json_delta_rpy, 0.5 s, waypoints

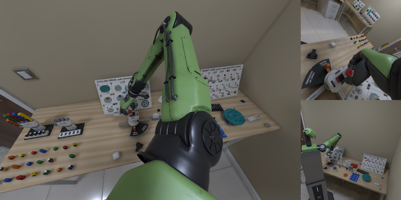R 408 -311 193, 5 -11 -99, 40 91 -8, 31, tips 15 24 124, 24 70 125, 6 70 126, -10 40 66. Base. Head -58 50. Camera 90 -66 756, 34 -54 -77, -85 -53 0

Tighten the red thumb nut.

{"arm": {"position": {"x": -0.7, "y": -0.9, "z": -0.2}, "rotation": {"roll": 0.5, "pitch": 0.3, "yaw": -0.1}, "grip": 0.22, "thumb": {"thumb_x": 0.0, "thumb_y": 4.0, "thumb_z": 0.0}, "index": {"index_x": 0.0, "index_y": -4.0, "index_z": 0.0}, "middle": {"middle_x": 0.3, "middle_y": -7.1, "middle_z": 0.0}, "ring": {"ring_x": 0.0, "ring_y": 0.0, "ring_z": 0.1}}}
